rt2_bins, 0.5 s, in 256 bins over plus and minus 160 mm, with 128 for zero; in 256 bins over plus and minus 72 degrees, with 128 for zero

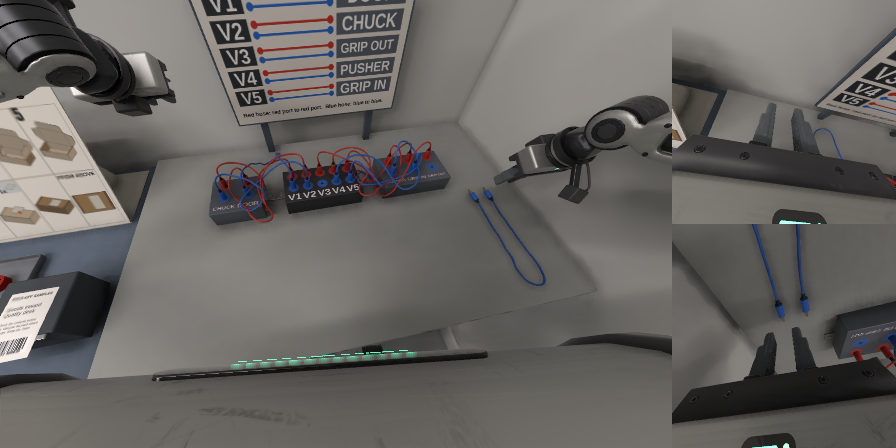R 463 -430 76, 38 5 -92, -12 99 1, 23. L 554 300 239, 75 13 -64, 17 -98 0, 23. Base. Head -3 57. Camera 110 -4 464, 54 -3 -84, -6 -100 0

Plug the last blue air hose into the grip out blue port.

0 130 128 88 127 129 126 204 128 128 128 128 128 128 202 128 128 128 128 128
